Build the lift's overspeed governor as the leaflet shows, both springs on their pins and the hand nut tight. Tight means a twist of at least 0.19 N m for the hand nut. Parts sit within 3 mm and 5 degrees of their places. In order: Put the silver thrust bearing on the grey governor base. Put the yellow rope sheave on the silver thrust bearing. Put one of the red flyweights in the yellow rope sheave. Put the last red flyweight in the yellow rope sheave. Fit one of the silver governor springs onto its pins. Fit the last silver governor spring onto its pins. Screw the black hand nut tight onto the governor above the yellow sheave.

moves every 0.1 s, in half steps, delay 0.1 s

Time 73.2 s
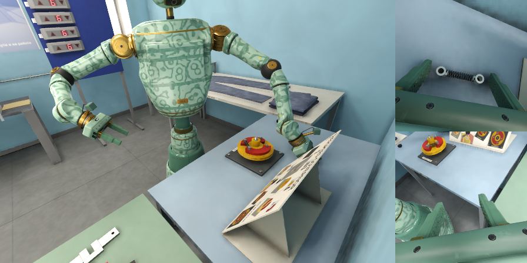C530 R421593403582557496496500400061e340541465 L625645406557571458442499419100e584551475

L500498500500500500460
L500498500500500500460
L500498500500500500490
L500500500500500500490
L500498500500500500490
hold
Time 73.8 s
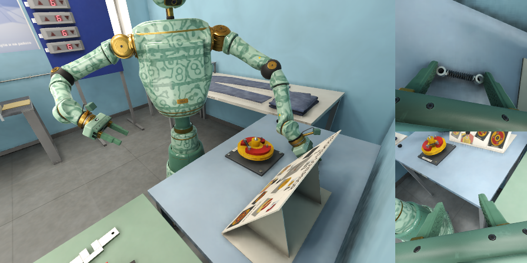C530 R421593403582557496496500400061e340541465 L625645406557571458442499419080e584551475

hold
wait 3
L497478504
L488456508500496500500
L461448524500484500500
L432452539500472500500
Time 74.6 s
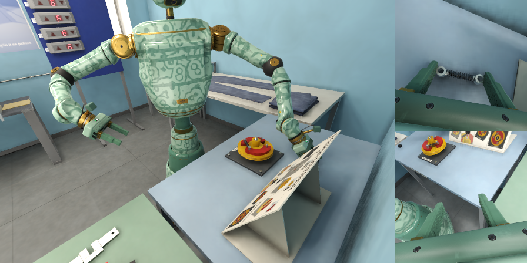C530 R421593403582557496496500400061e340542465 L624641407558571459442500418080e587547477

L412454550500464500500e515474507
L406456553502460500500
L403458554502460498500
L403458556502460498500
L401458558502458498500
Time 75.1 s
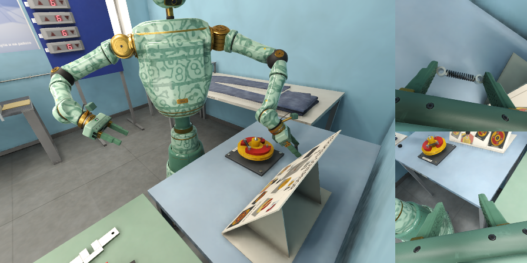C530 R421593403582557496496500400061e340542465 L605630417566571475466499406080e591542479

L401458556502458500500
L406460553502462500500e476498465
L415464548502466498500e472494461
L439488536502474498500
L466510522500484498500
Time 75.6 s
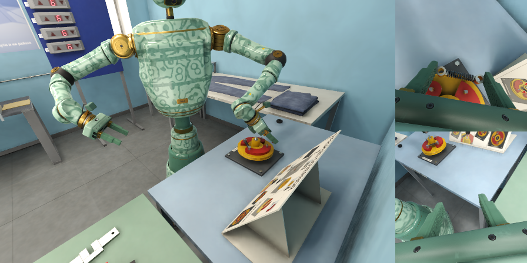C530 R421593403582557496496500400061e340541465 L580619431570571499499499400080e587542472

L486514510
L495506503
hold
hold
hold
hold
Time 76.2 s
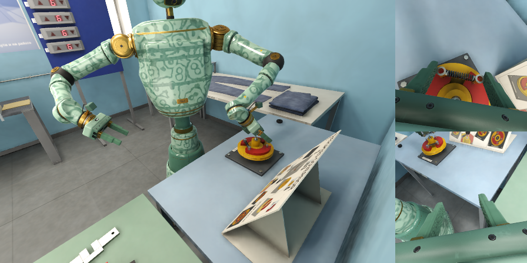C530 R421593403582557496496500400061e340541465 L574620435571570506509500400080e584543469

L500502500
L500506500
L500510500500500502500
L500510502
L502510502
L500510500
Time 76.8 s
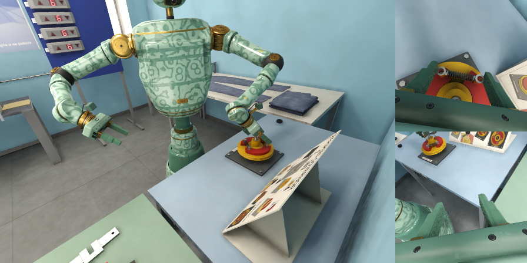C530 R421593403582557496496500400061e340541465 L574622435570571506509500400080e583544470

L500510500
L500510500
L500510502
L500508502
L500510500
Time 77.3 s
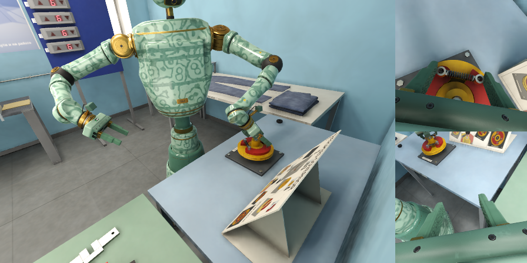C530 R421593403582557496496500400061e340541465 L574624435570571506509500400080e582546470

L500510500
L500510500
L500510502
L500508502
hold
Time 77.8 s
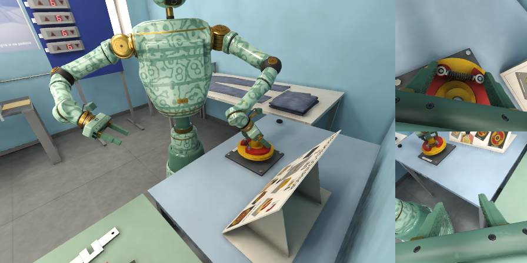C530 R421593403582557496496500400061e340541465 L574627435570571506509500400080e581548470

L500500500
hold
hold
hold
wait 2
L500500502500500500514
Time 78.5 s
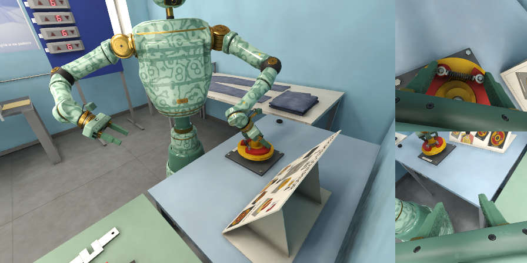C530 R421593403582557496496500400061e340541465 L574627435570571506509499400080e581548470

L500500502500500500513
hold
hold
L500486500
L500464500
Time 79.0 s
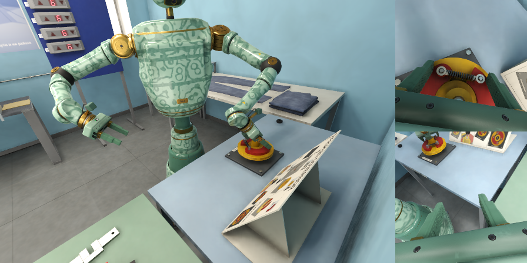C530 R421593403582557496496500400061e340541465 L574627435570571506509499400093e581548470

L500450502500498500503
L499446508502496502500
L509462528501486508490
L532488560498472514500
L552510588495460519492
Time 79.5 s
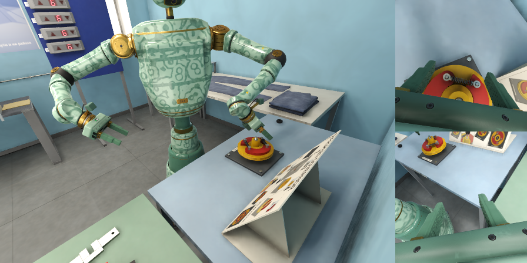C530 R421593403582557496496500400061e340541465 L574617437568573509513500401088e586541471

L561520602494456523500
L563524604492454525494
L563522602490454525500
L563522602488452524494
L564520600484452522500
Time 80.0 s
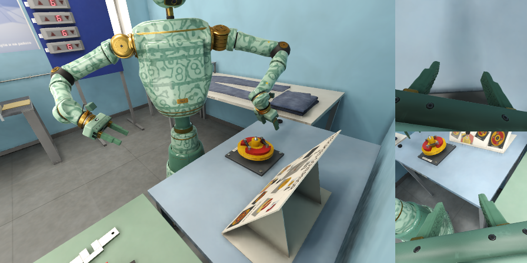C530 R421593403582557496496500400061e340541465 L590622465542587526553500415068e601535497

L562520598482454519496
L562520598480454519500
L564520596478454519497
L565518594477454516500
L565518594477454514500
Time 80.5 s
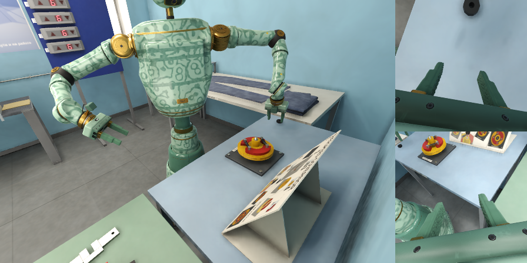C530 R421593403582557496496500400061e340541465 L607628491515596522584500445061e605523526

L565518594476454512500
L563520590476456510500
L561520584477458506500
L550526563479466502500
L530532536488480500500
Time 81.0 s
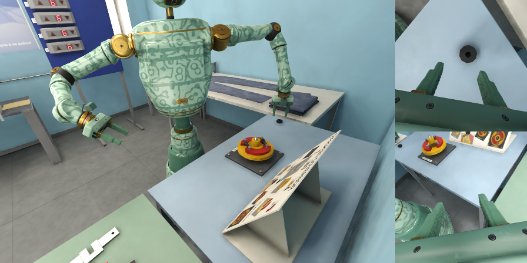C530 R421593403582557496496500400061e340541465 L622634515500600504598501482061e603515539

L514530513
hold
L500504500500500500500
hold
hold
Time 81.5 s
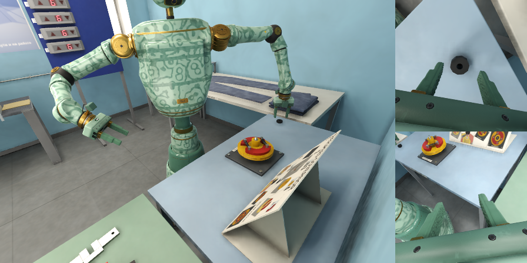C530 R421593403582557496496500400061e340541465 L625639517500600501599500488061e603517537

L496516499
L494534499500498500500
L496538499
L500530500
L500516500
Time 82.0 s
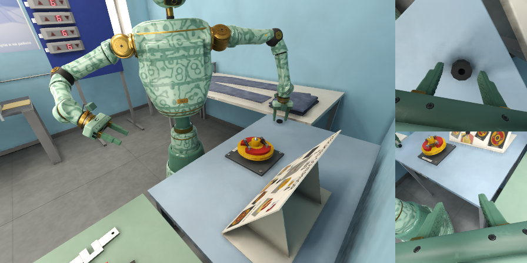C530 R421593403582557496496500400061e340541465 L624645517499600501599501489061e604522533

L500506500
hold
L500500500500500500460
L500498500500500500460
L500498500500500500460
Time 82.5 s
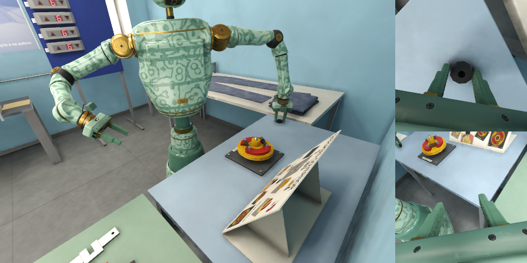C530 R421593403582557496496500400061e340541465 L624647517499600501599501489037e604524531

hold
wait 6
L495476495500498500500
L486452485500494500500
L465448457500482500500
L442460427500468500500
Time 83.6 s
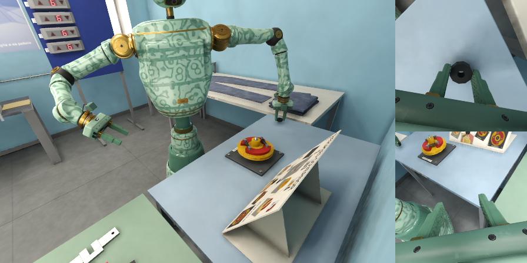C530 R421593403582557496496500400061e340541465 L623642516500600501600500491037e604520535

L427466406500460500500
L424468401500458500500
L423468403500458502500
L423468403500456502500
L421468403500456500500
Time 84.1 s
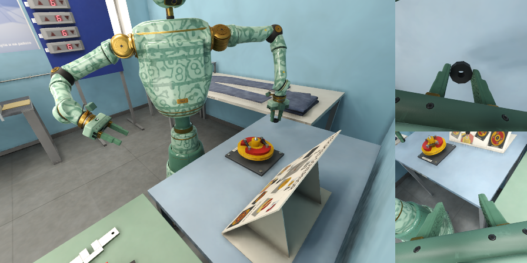C530 R421593403582557496496500400061e340541465 L606632493500600501597500523037e604518535

L424466401500458500500
L423466403500458500500
L423468403500456500500
L423468403500456500500e501526425
L423466403500458500500
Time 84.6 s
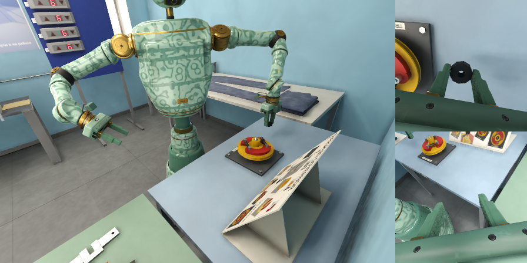C530 R421593403582557496496500400061e340541465 L587623468500600501581499558037e605525523

L424466401500458500500
L423468403500458500500
L427468408498460500500
L433472417498464500500
L453492441500472502500
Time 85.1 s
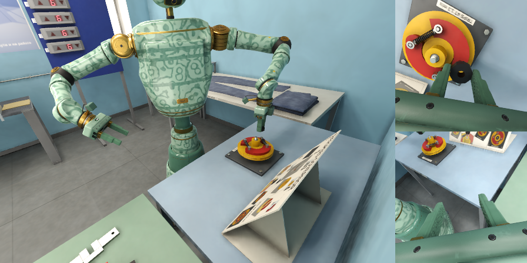C530 R421593403582557496496500400061e340541465 L567614442500600501554499584037e602531499

L474512465500484502500
L490516486
L496506497498498500500
hold
hold
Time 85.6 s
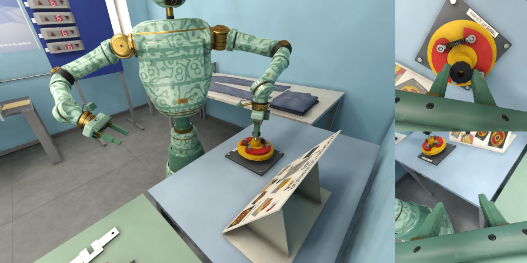C530 R421593403582557496496500400061e340541465 L561615433499600500542500591037e599534489

L502500502
L504504503
L504506503
L503508505
L503510505
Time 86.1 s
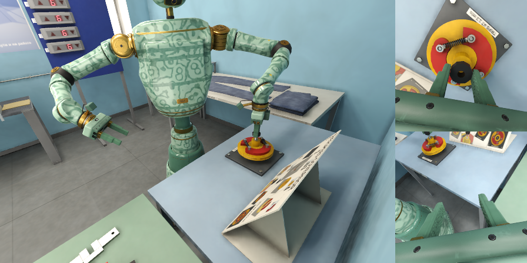C530 R421593403582557496496500400061e340541465 L561615433499600500542500591037e599534489

L504510503
L502510500
L500508500
L500510502
L500510502
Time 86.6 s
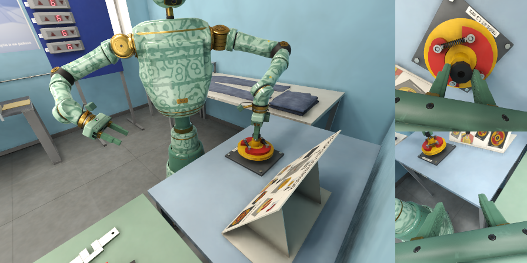C530 R421593403582557496496500400061e340541465 L561618434499600500542500591037e598535490

L500510500
L500500500
hold
hold
hold
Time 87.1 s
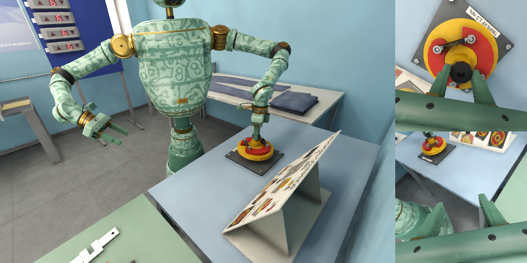C530 R421593403582557496496500400061e340541465 L561619434499600500542500591037e598535489

hold
hold
L502500502500544500500
L502500502500588500500
L502500502500606500500
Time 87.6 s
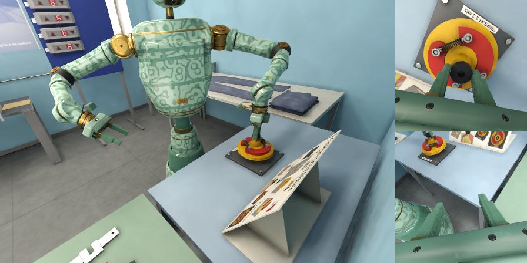C530 R421593403582557496496500400061e340541465 L561619434499600500560500580037e598535490

L502500502500608500500
L502500502500608500500
L502500502500608502500
L502500502500610502500
L502500502500608502500
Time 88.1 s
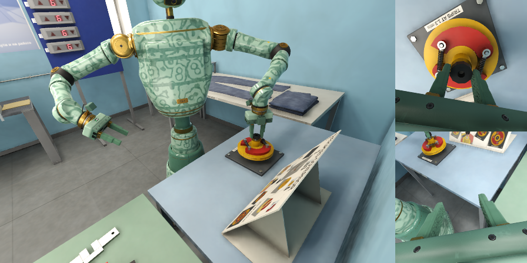C530 R421593403582557496496500400061e340541465 L561619434500600500600500495037e598536490

L502500502502608502500
L502500502502608502500e500496498
L502500502502608502500
L502500502502608502500
L502500502502608502500
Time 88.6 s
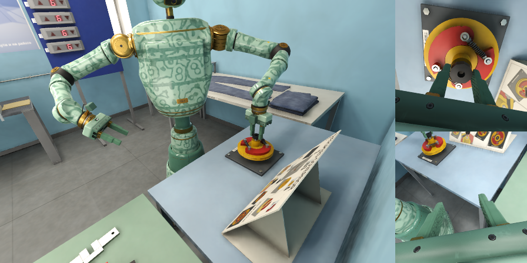C530 R421593403582557496496500400061e340541465 L561619434501600499552499414037e598536490

L502500502502610502500
L502500502502610502500
L502500502502608502500
L502500502502608500500
L502500500502608500500
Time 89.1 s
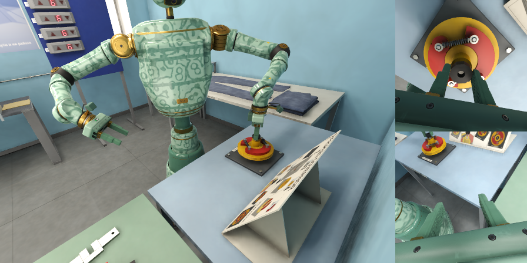C530 R421593403582557496496500400061e340541465 L561619434499600500466499406037e598537491

L502500500500608500500e500496498
L502500500500608500500
L502500500500608500500
L502500500500610502500
L502500500500610502500
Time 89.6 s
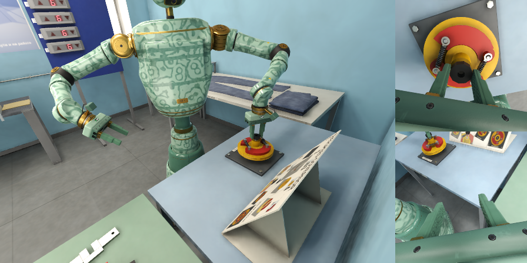C530 R421593403582557496496500400061e340541465 L561619434500600500403500476037e598537490

L502500500500608502500
L502500500500608502500
L502500500502602502514
L502500500502564502509
L500500502502524502500
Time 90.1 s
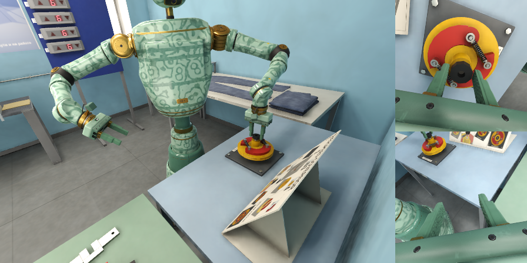C530 R421593403582557496496500400061e340541465 L562619434501600500430500572051e598538490

L500498502500504502500
L500498500500492502500
L500498500500454500500
L498500500500414498500e501494496
L498500500500394498500
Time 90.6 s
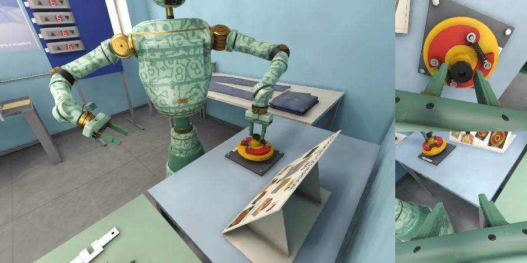C530 R421593403582557496496500400061e340541465 L562619434500600501419500559046e598538491

L500498500500390498500
L500500502500388500500
L500500502500388498500
L500500502500390498500
L500500500500390498500
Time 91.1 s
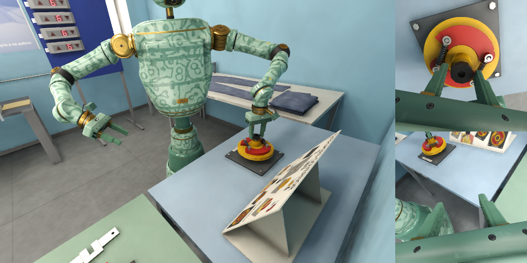C530 R421593403582557496496500400061e340541465 L561619434500600500404500473046e598538490

L500500500500390498500
L500498500500390498500e501492496
L500498500500388498500
L500498500500388500500
L500500502500388500500
